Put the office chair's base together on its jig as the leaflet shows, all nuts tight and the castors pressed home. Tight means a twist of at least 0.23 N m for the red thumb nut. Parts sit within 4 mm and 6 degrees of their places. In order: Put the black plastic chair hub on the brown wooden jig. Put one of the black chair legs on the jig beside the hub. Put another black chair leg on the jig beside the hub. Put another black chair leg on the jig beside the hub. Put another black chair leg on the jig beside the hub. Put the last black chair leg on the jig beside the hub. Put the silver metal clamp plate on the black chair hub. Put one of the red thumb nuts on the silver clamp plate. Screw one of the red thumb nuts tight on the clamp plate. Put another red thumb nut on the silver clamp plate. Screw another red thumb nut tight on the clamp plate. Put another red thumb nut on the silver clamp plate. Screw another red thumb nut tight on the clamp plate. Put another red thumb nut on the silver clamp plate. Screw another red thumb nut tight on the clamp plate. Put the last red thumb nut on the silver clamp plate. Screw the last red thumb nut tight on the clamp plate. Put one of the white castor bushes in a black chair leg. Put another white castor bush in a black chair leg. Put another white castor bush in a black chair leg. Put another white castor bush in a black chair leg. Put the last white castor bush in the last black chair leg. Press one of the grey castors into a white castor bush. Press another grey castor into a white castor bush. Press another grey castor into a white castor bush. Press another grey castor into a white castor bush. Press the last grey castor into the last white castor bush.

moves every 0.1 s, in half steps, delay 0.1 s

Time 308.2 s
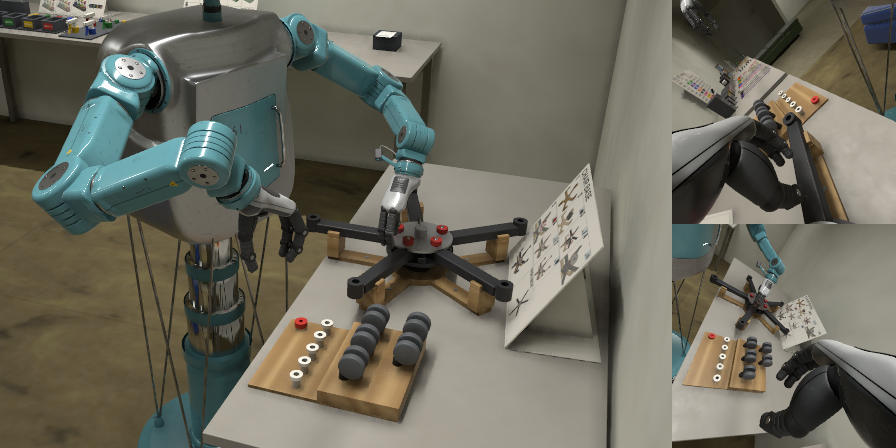C526 R478635503500600500577500564046t515516625i523577625m506577626e404616513 L532692628500600500533500594037t515479624i524428625m506427625e529635720

L400516413500498500500
L398518412500498500500
L398522414
L401526417500498500500
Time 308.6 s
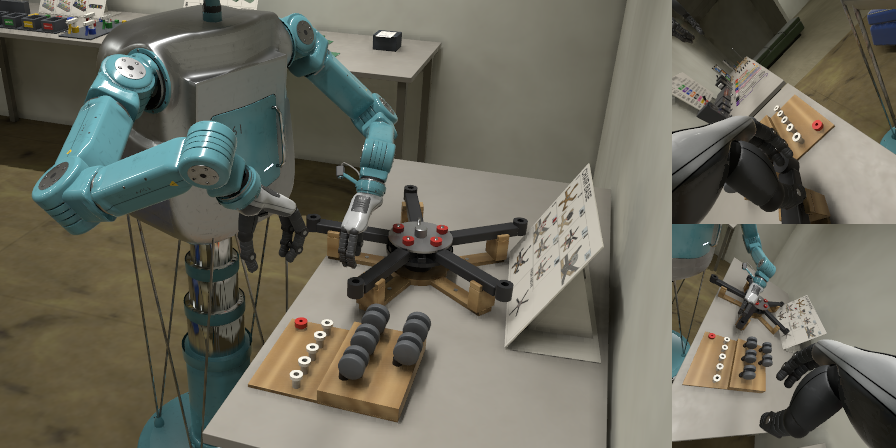C526 R478635503500600500577500564046t515516625i523577625m506577626e404615513 L510696609500600500532499595037t515479624i524428625m506427625e526649705

L408528422
L417532430
L432538442
L452546460498498500500
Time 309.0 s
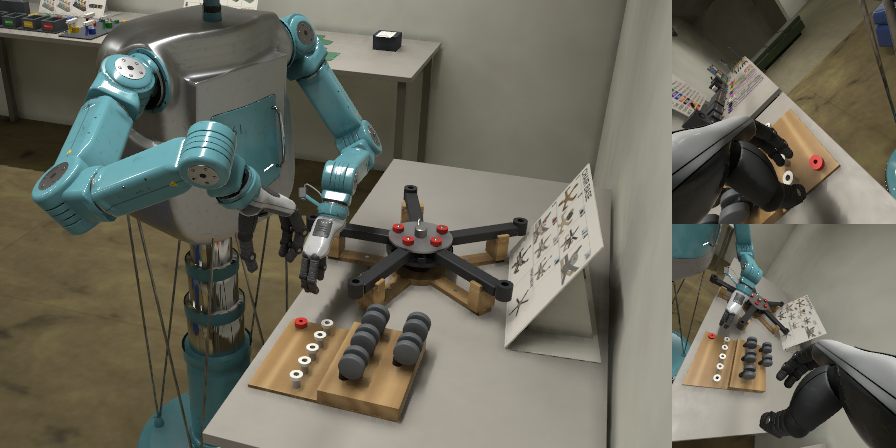C526 R478635503500600500577500564046t515516625i523577625m506577626e404615513 L492702594500600501531499595037t515479624i524428625m506427625e516660687

L471548477
L486532490
hold
L500502500
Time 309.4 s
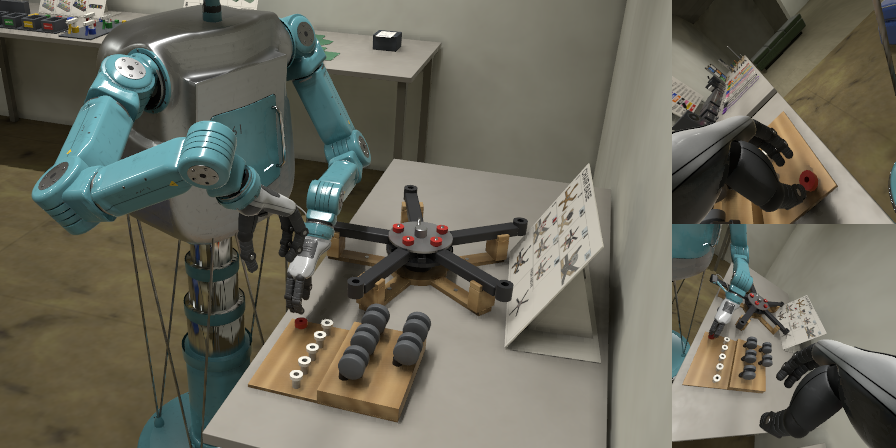C526 R478635503500600500577500564046t515516625i523577625m506577626e404616513 L486710589500600500530500595037t515479624i524428625m506427625e510664682

hold
L500502500500504500500
L500516498500516500500
L502530498500528500500
L502538498500534500500
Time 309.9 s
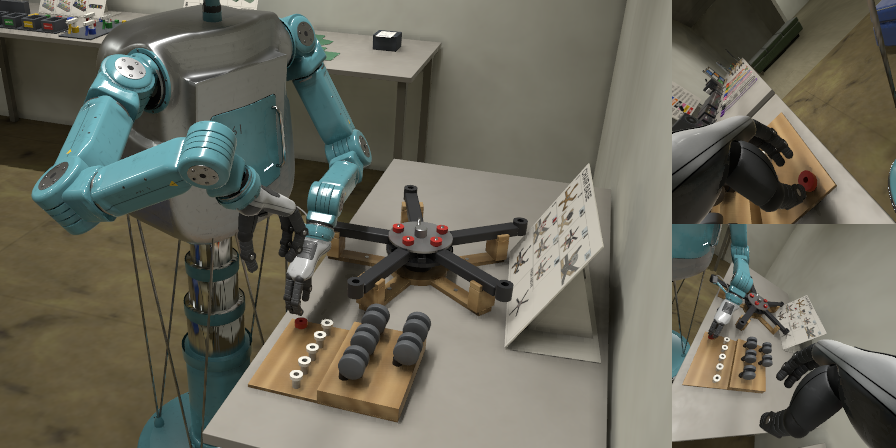C526 R478635503500600500577500564046t515516625i523577625m506577626e404616513 L486712589500600500535500594037t515479624i524428625m506427625e510663681

L500538498498534500500
L500538500498522500500
L502536500
L500522502
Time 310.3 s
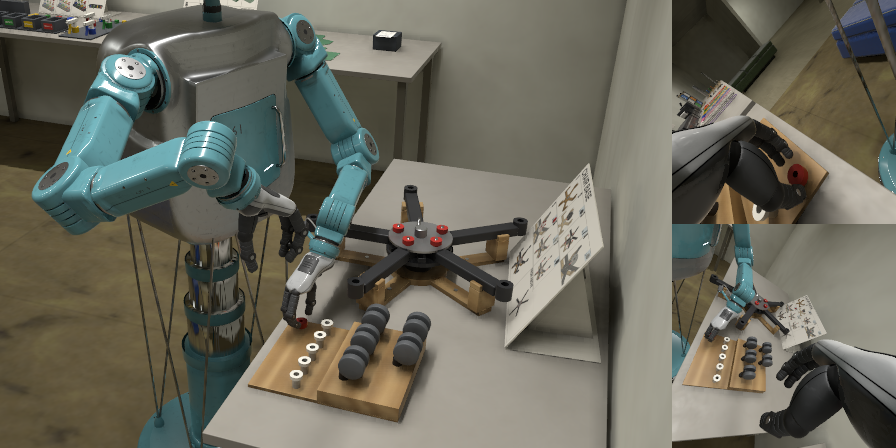C526 R478635503500600500577500564046t515516625i523577625m506577626e404616513 L486719589500600500554500584037t515479624i524428625m506427625e514661677

L500508500
hold
L500500500t500497500i500502500m500503500
Lt500495500i500504500m500505500
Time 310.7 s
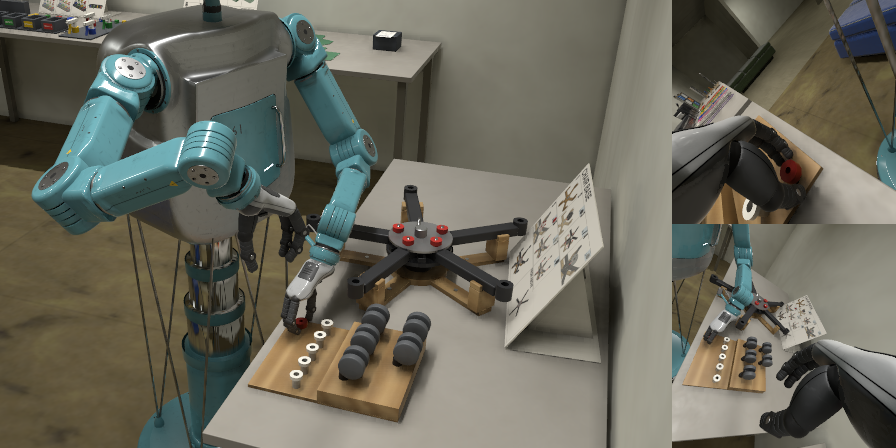C526 R478635503500600500577500564046t515516625i523577625m506577626e404616513 L486723589500600500555500584037t515479624i524428625m506427625e513661677

Li500504500m500505500
Lt500496500i500504500m500505500
Lt500496500i500504500m500505500
Lt500496500i500504500m500505500
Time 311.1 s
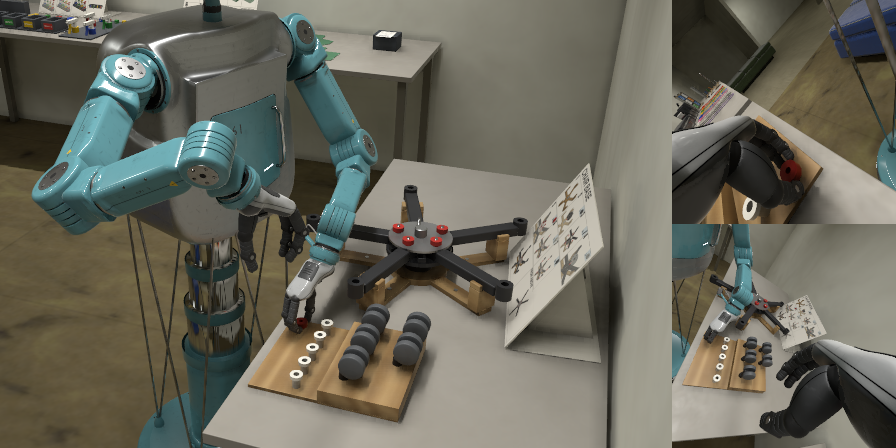C526 R478635503500600500577500564046t515516625i523577625m506577626e404616513 L486723589500600500555500584027t515474624i524432625m506433625e513661677

Lt500496500i500504500m500505500
Lt500499500i499500500m500501500
Lt500495499i499501500m500502499
Lt500491498i499503499m500503498
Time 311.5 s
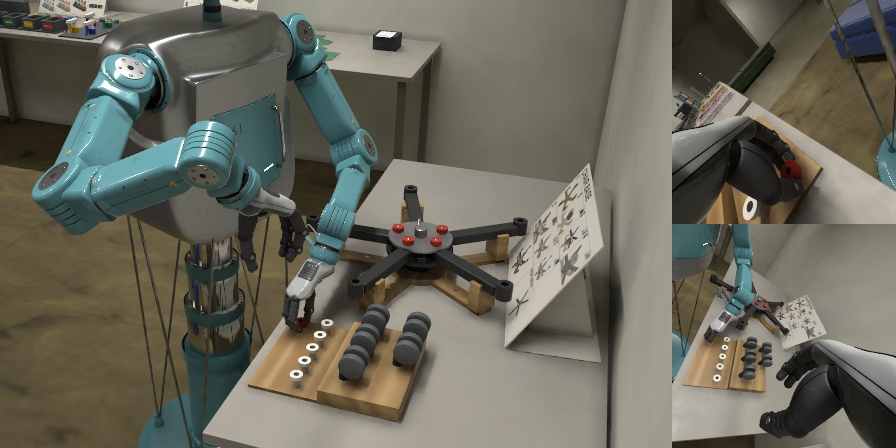C526 R478635503500600500577500564046t515516625i523577625m506577626e404616513 L486722589500600500555500584022t515472625i524434625m506437626e513661677

Lt501489497i499505499m500505498
hold
Lt501490497i500506498m500506498
hold
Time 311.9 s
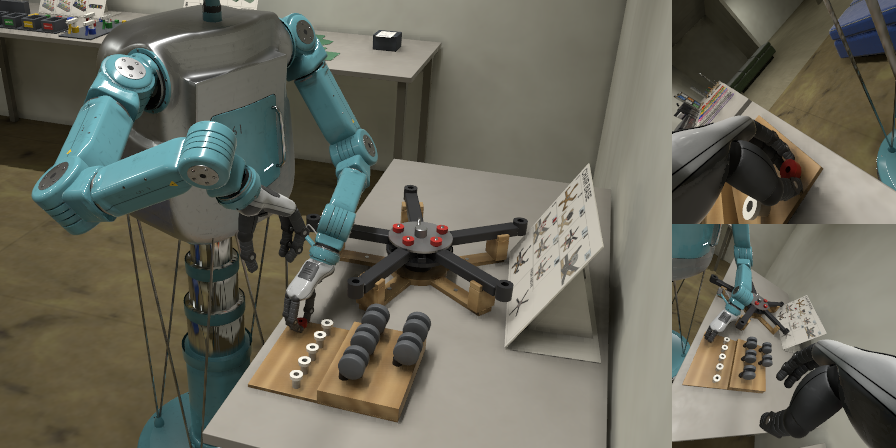C526 R478635503500600500577500564046t515516625i523577625m506577626e404616513 L486723589500600500555500584020t516470624i523434626m506437625e513661677

hold
L502476502i499505499
L510452508
L531446535500498500500
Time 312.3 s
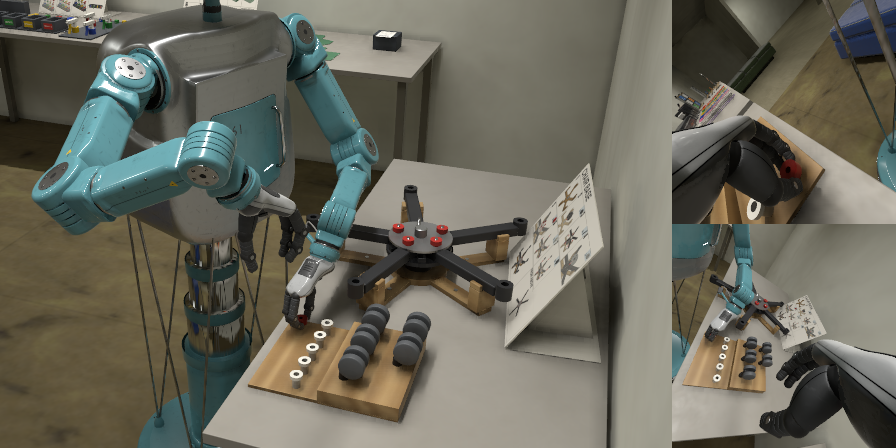C526 R478635503500600500577500564046t515516625i523577625m506577626e404616513 L487719589500600499555500584019t515471624i524435625m506438625e514661677

L551452562
L568456581500496500500
L578458589500496502500
L581462592500494502500
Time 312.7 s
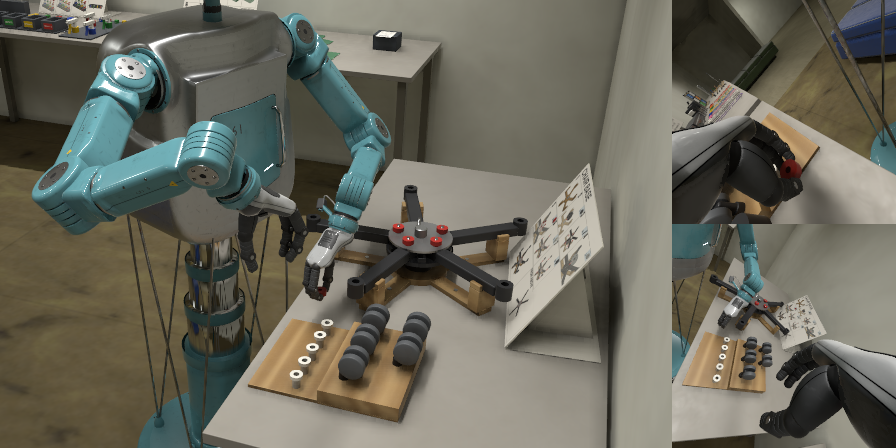C526 R478635503500600500577500564046t515516625i523577625m506577626e404616513 L498709602500600499552501585019t515471624i524435625m506438625e521656690

L581464592500494502500
L579468595500494500500
L581470592500494500500
L581472594500494502500
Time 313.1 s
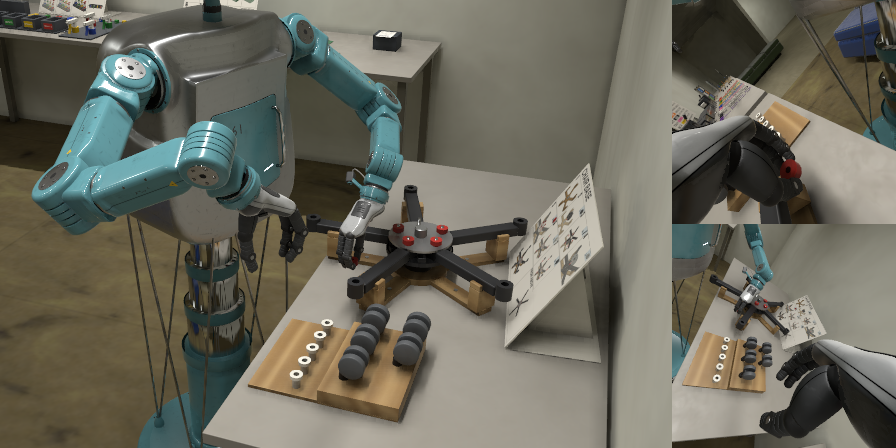C526 R478635503500600500577500564046t515516625i523577625m506577626e404616513 L515701622500600499549501587019t515471624i524435625m506438625e528644711

L583470592500494502500
L584470590500494500500
L584472588500494500500
L580476590500494502500
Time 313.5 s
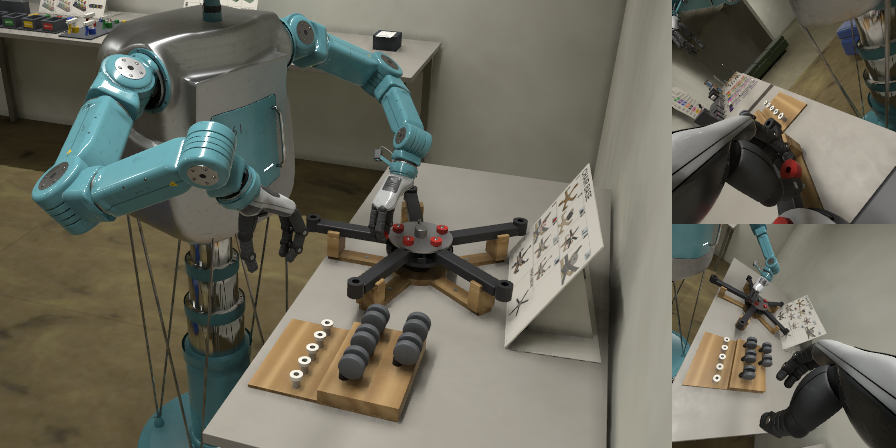C526 R478635503500600500577500564046t515516625i523577625m506577626e404616513 L533695642500600498545502589019t515471624i524435625m506438625e529628727

L577480591
L571484584500496500500
L563492573
L549506556502498500500
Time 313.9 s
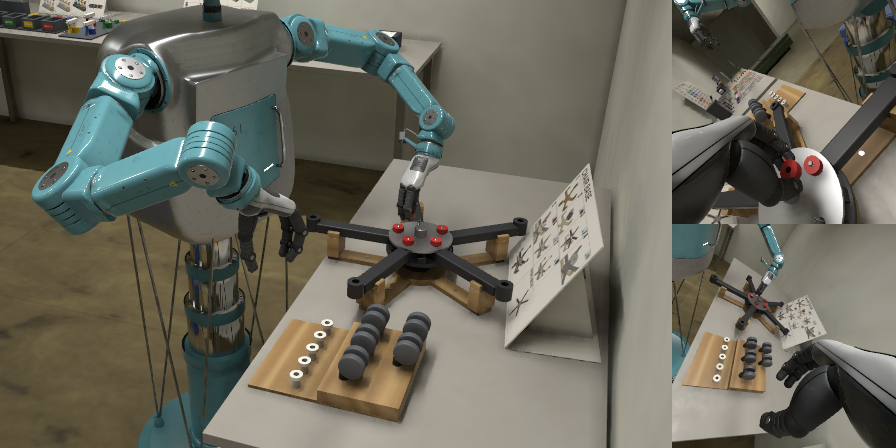C526 R478635503500600500577500564046t515516625i523577625m506577626e404616513 L549691660499600498542503591019t515471624i524435625m506438625e527617736

L534518540
L518516521
L505506507500498500500
hold
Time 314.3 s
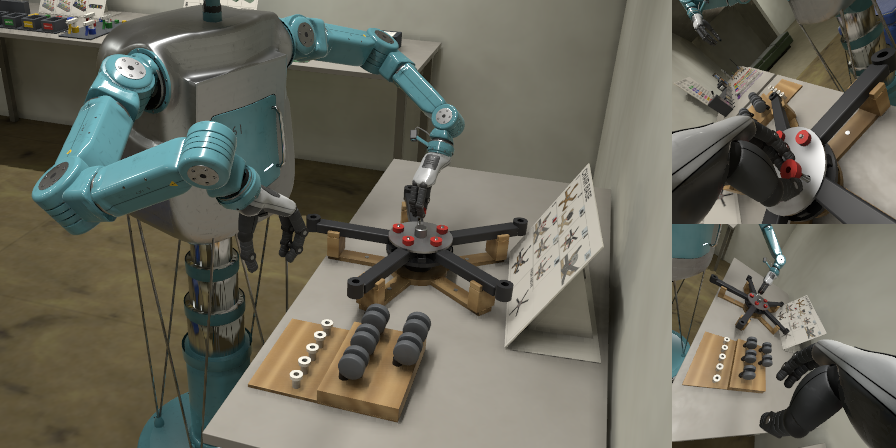C526 R478635503500600500577500564046t515516625i523577625m506577626e404616513 L555693667499600498541502591019t515471624i524435625m506438625e527616737

hold
hold
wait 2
L498506500502500500500
L498510502
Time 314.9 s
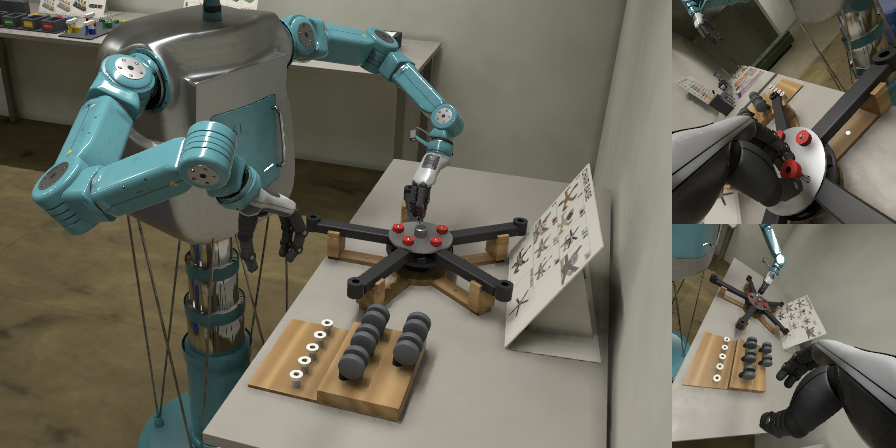C526 R478635503500600500577500564046t515516625i523577625m506577626e404616513 L555693667499600498541502591019t515471624i524435625m506438625e526615737

L498510502
L500506500
L500504500
L500506500
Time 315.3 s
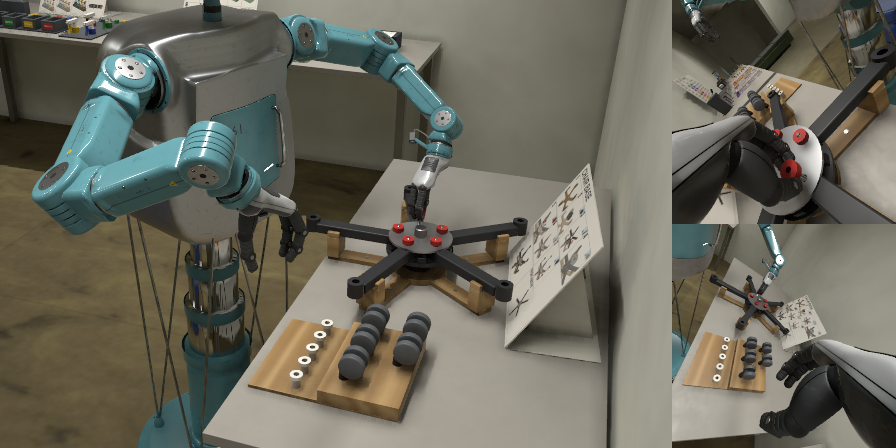C526 R478635503500600500577500564046t515516625i523577625m506577626e404616513 L555695667499600499541502591019t515471624i524435625m506438625e526616736

L500508502
L500508500
L500506500
hold
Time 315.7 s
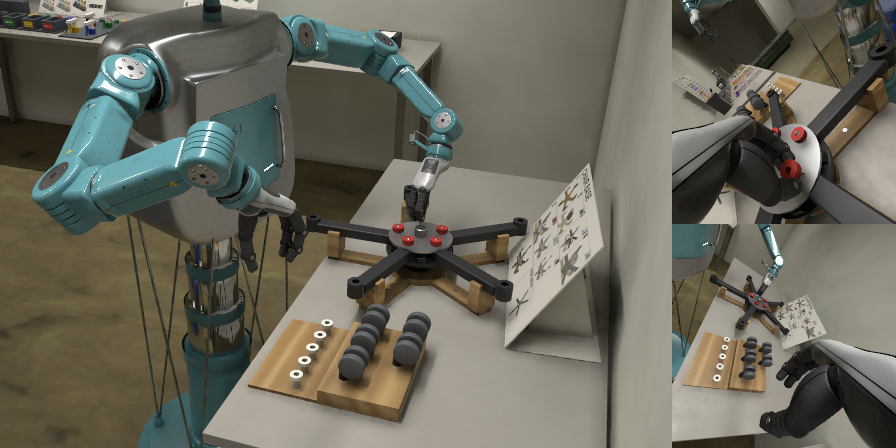C526 R478635503500600500577500564046t515516625i523577625m506577626e404616513 L555696667499600499541501591019t515471624i524435625m506438625e526617736

hold
hold
L500504500t501487496i499507498m499506497
L500510500t501486496m499507497
L500514500
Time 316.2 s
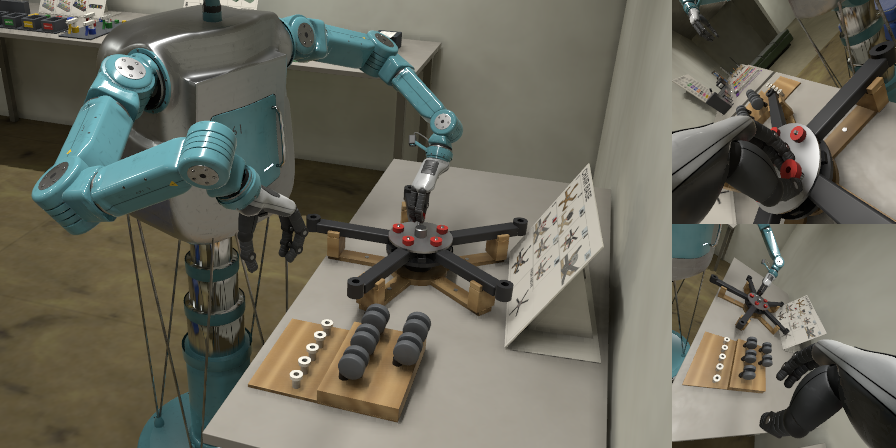C526 R478635503500600500577500564046t515516625i523577625m506577626e404616513 L555697667499600499541501591019t515471624i524435625m506438625e526617736

L500512500500508500500i499508498m500506498
L498508498500548500500
L497504496500592500500e533546437
L497502496502616500500
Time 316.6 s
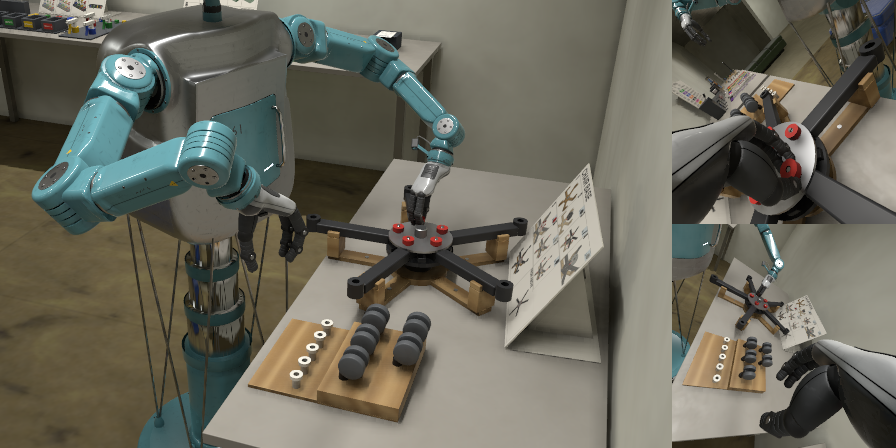C526 R478635503500600500577500564046t515516625i523577625m506577626e404615513 L555699667499600499546501589016t515469624i524436625m506440624e527622733

L496502499502622500500
L496502499502622500500
L496502501502620500500
L498502500502620500500m500504499
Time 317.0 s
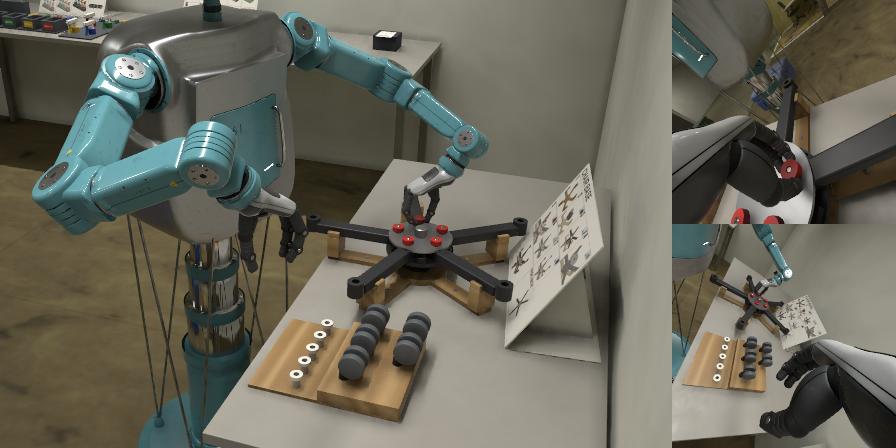C526 R478635503500600500577500564046t515516625i523577625m506577626e404615513 L554699667499600500599501516018t515471624i524436625m506440624e535630716

L498502500502612502500t501489497i499505498m500503499e525492448
L500502502502572502500t500496499i500502499m500501499
L500502502502528500500t500501500i500499500m500499500
Lt500502500m500499500
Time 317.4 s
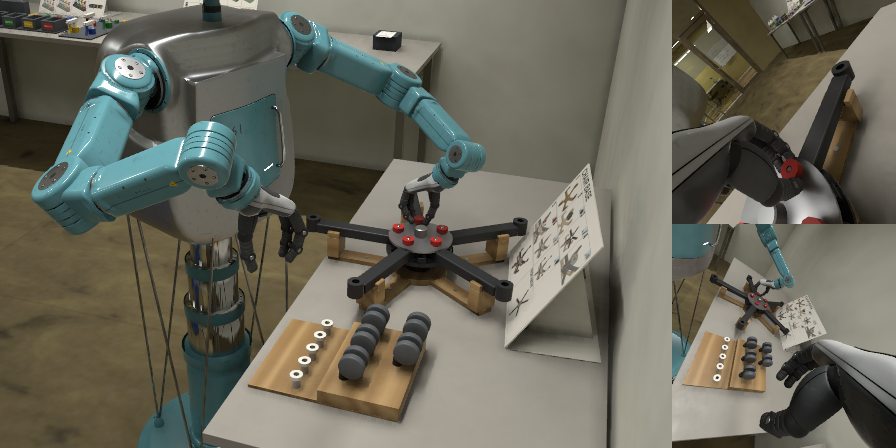C526 R478635503500600500577500564046t515516625i523577625m506577626e404615513 L554699667499600501584502446019t516471624i525435625m506439625e540629706

Lt500502500i500498500m500498500
L500502502500500500500t500502500i500498500m500498500
Lt500505500i500495500m500492500
Lt500506500i500495500m500491500
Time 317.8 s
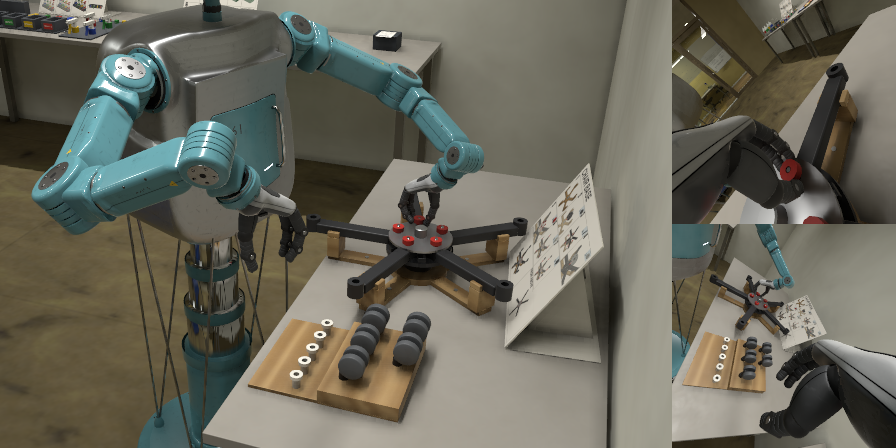C526 R478635503500600500577500564046t515516625i523577625m506577626e404615513 L554700667499600502583502444024t515474624i525433625m505437625e540630706

Lt500504500i499496500m501493500
hold
hold
hold
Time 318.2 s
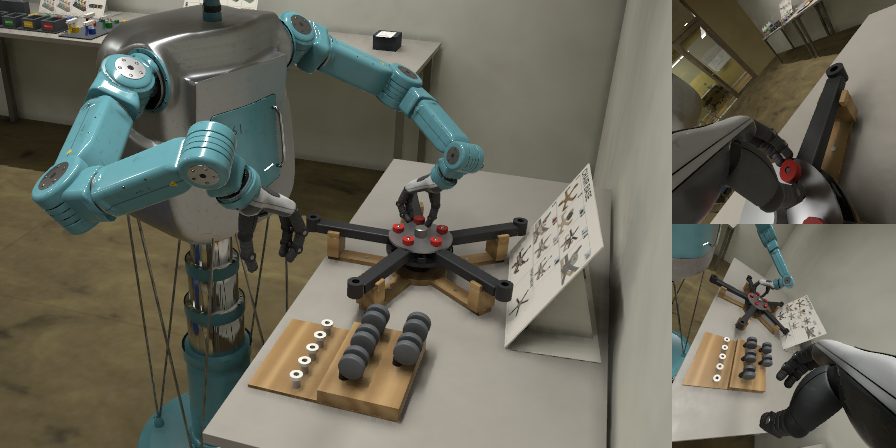C526 R478635503500600500577500564046t515516625i523577625m506577626e404615513 L554700667499600502583502444036t515479624i524428625m506428625e540630706

hold
L502486500498500498500t500502500i500498500m500498500
L502472502498492498500t500503500i500497500m500497500e507476515
L500470502498454502500t500506500i500494500m500494500e505476524
L496478501502412508500t500503500i500497500m500497500e494486534
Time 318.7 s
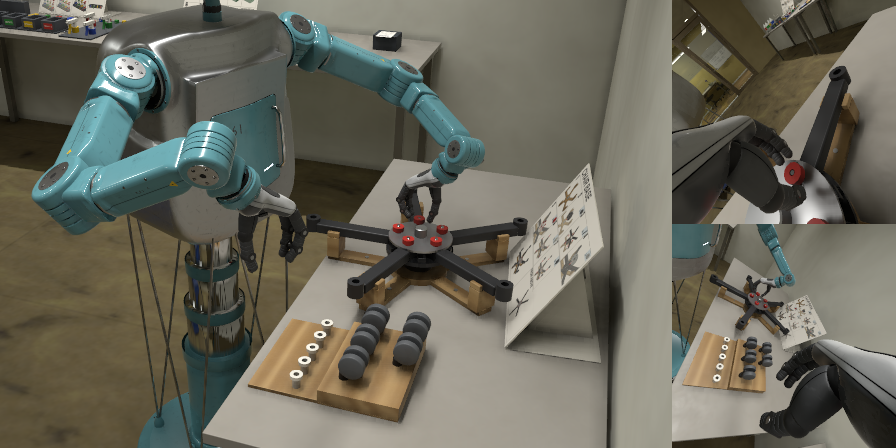C526 R478635503500600500577500564046t515516625i523577625m506577626e404616513 L554696667500600500586500449040t515481624i524426625m506426625e540627707

L494486501502390512500t500507500i500494500m500493500e483492548
L494492499500386512500t500503500i500498500m500498500e477488559
L495494495496384513500t500507500i500493500m500493500
L497494493492384512500t500502500i500498500m500498500
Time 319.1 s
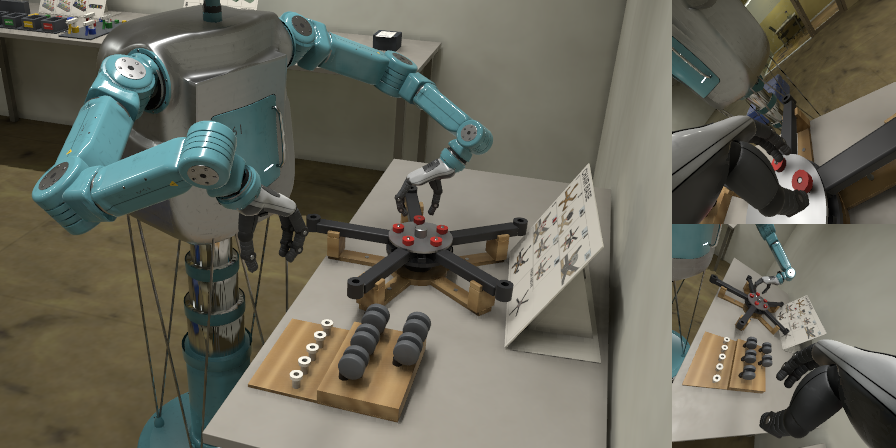C526 R478635503500600500577500564046t515516625i523577625m506577626e404616513 L553693667492600498597508525051t515486624i524420625m507420625e538625717

L500494490488386512500t500507500i500493500m500493500
L502496487485386515500t500502500i500498500m500498500
L505500485480384512500t500507500i500494500m500494500
L509506484479392506500t500510500i500490500m500490500
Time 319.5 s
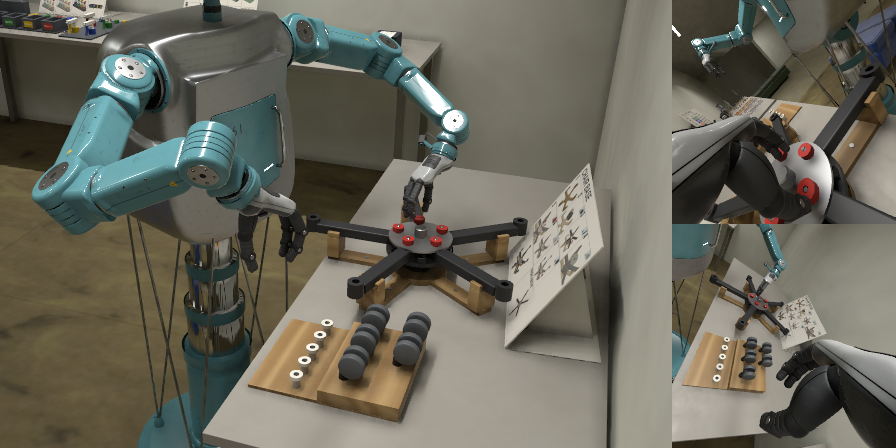C526 R478635503500600500577500564046t515516625i523577625m506577626e404616513 L553692664490598482546520587062t515492624i524415625m507414625e529618733

L506516491488430502500t500513500i500488500m500487500
L505522493i500491500
L513516481
L523508471e513524481
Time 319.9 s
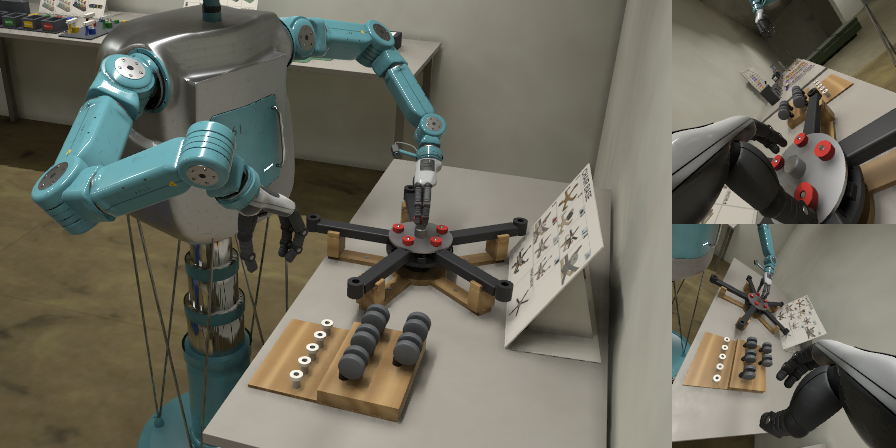C526 R478635503500600500577500564046t515516625i523577625m506577626e404616513 L554695661498596473507527596088t515505624i524402625m507402625e524612740

L518502466
L505500464
L492500467t501497501
L480500471t502496502
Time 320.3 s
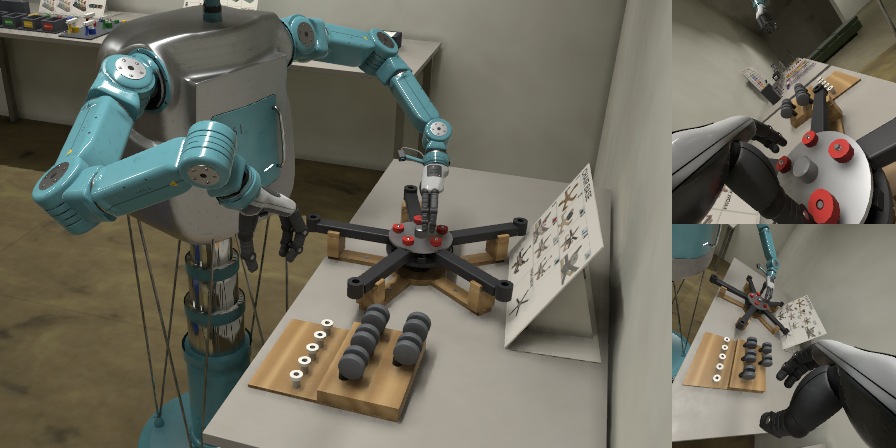C526 R478635503500600500577500564046t515516625i523577625m506577626e404616513 L558696654498596473507527596093t513509623i524401625m507401625e526616737

L470500483t504495502
L463500497t506495502
L466500515t508498501
L475500527t508502500
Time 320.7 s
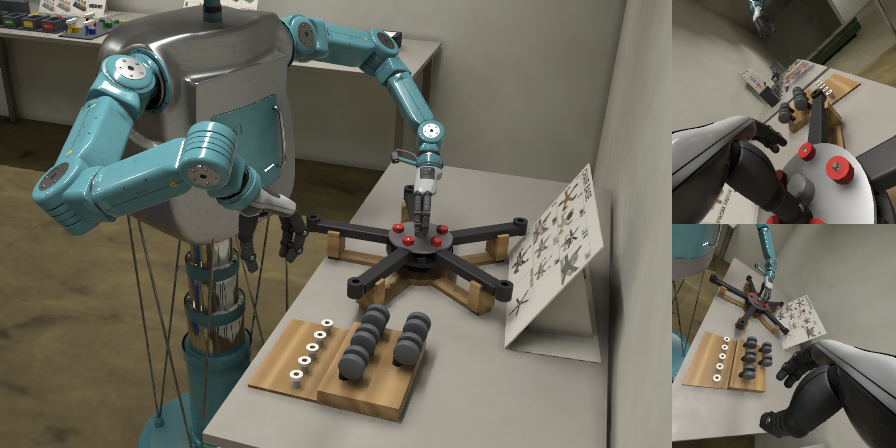C526 R479635503500600500577500564046t515516625i523577625m506577626e404616513 L553695651498596472508528596085t510501625i524401625m507401625e526616737

L490502532t507506499
L503504536t504510498
L518502529t500512497
L528502521t495511497
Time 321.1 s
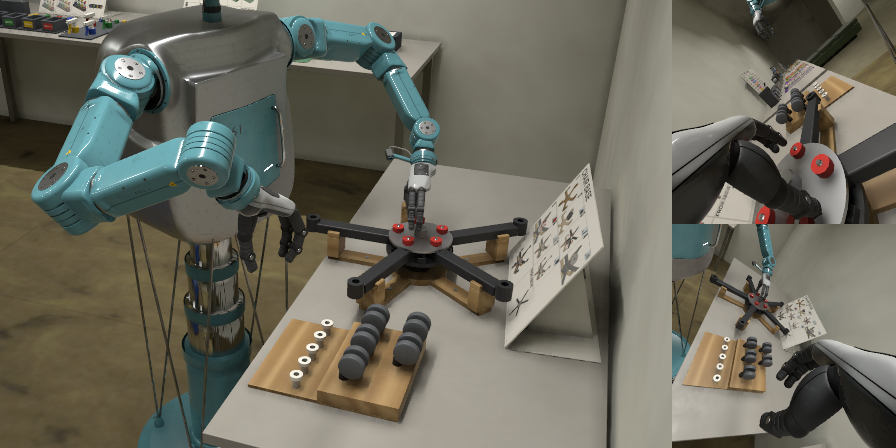C526 R478635503500600500577500564046t515516625i523577625m506577626e404616513 L550696657498596472507528596084t523500626i524401625m507401625e524613739

L533500504t493509498
L533498490t491505499
L524498477t490500500
L510500469t492495501
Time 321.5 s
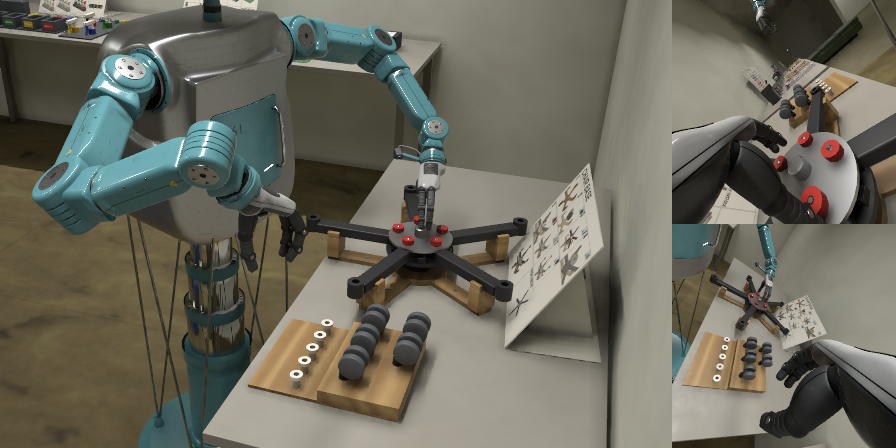C526 R478635503500600500577500564046t515516625i523577625m506577626e404616513 L557696657498596473507528596096t517513623i524401625m507401625e525615738

L492500471500500500500t496494501
L479500476t499494501
L471500485t502494501
L466502494t506494502
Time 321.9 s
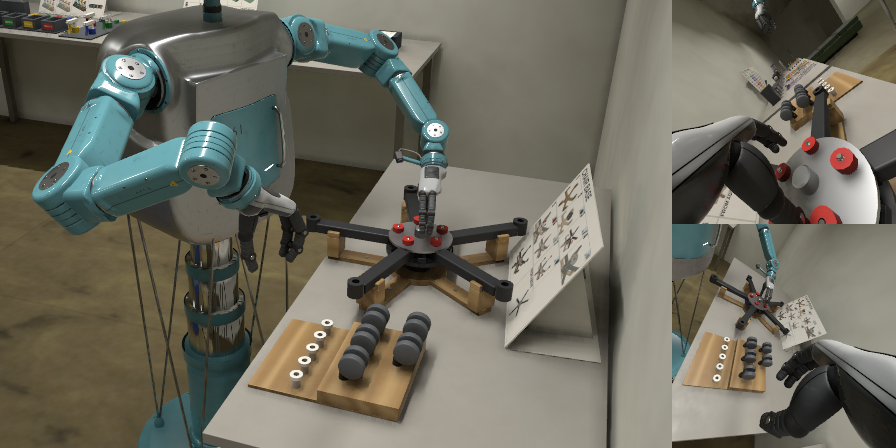C526 R479635503500600500577500564046t515516625i523577625m506577626e404616513 L555695652498596473507527596093t507509623i524401625m507401625e526617736

L468502512t509497502
L474504525t511501501
L490502534t510505500
L505504536t507509499
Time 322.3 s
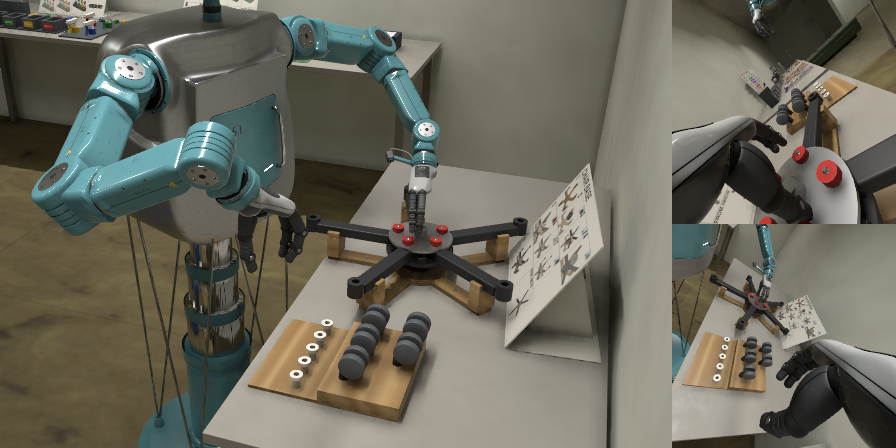C526 R478635503500600500577500564046t515516625i523577625m506577626e404616513 L550695653498596472507528596080t515496626i524401625m507401625e525615738

L520502531t503512498
L530502521t497512498
L536500505t494510498
L535500489t492506498
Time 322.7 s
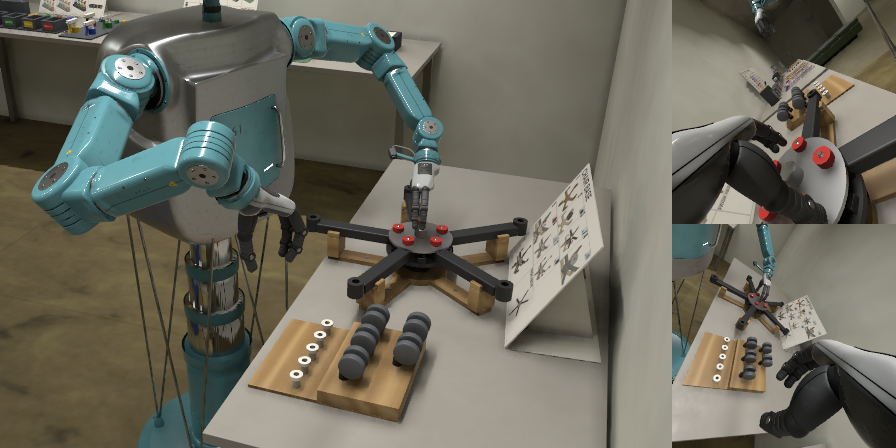C526 R478635503500600500577500564046t515516625i523577625m506577626e404616513 L553696658497596472506528596092t524508624i524401625m507401625e524614740

L524500477t491501499
L510500469t491496501
L494500469t492492502e510506488
L481500473t496491502
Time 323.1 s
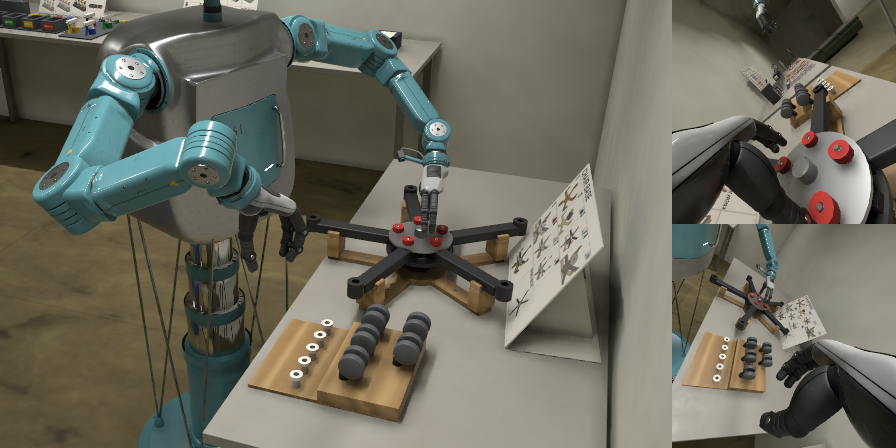C526 R479635504500600500577500564046t515516625i523577625m506577626e404616513 L557696654498596473507527596096t513515621i524401625m507401625e526617737

L473500485t501489503
L465500497t505490503
L468500512t508494502
L474502525t511499501
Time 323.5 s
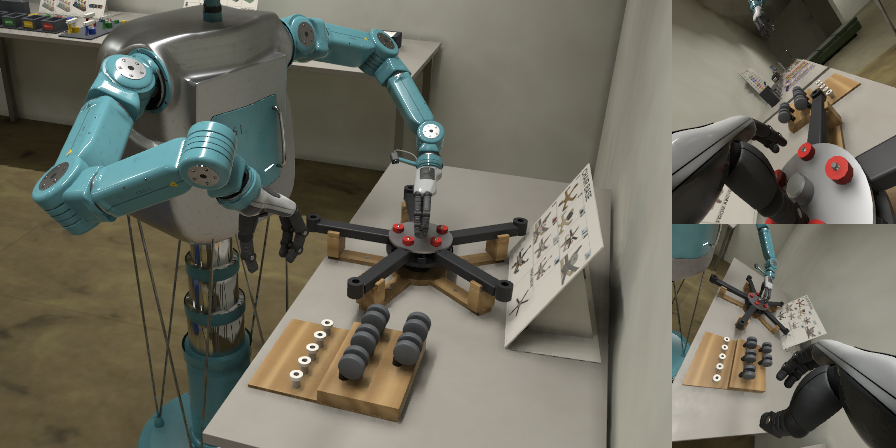C526 R478635503500600500577500564046t515516625i523577625m506577626e404616513 L552696651498596472508528596084t507500624i524401625m507401625e526617736

L488502533t510504500
L503504536t508508499
L520504531t503512499
L530502521t498513498
